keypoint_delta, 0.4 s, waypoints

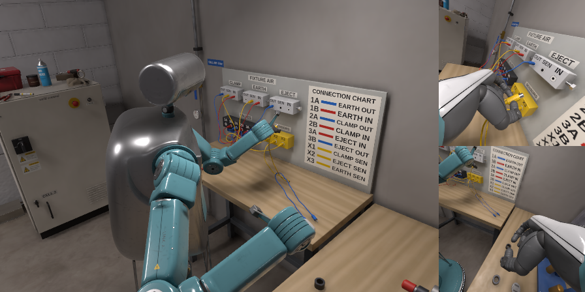R 139 560 601, -25 91 34, 80 0 59, 9, tips 18 30 106, 18 65 108, 6 43 74. L 228 527 1317, 72 44 53, 60 -3 -80, 3, tips 18 -34 106, 18 -58 108, 6 -45 62. Base. Camera 790, -2 41 91, 100 6 0

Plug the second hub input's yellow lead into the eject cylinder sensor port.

R500500500497500497504500503t500500500i499501500m500500500 L524437571433467587428467567t500498499i501505498m500500500
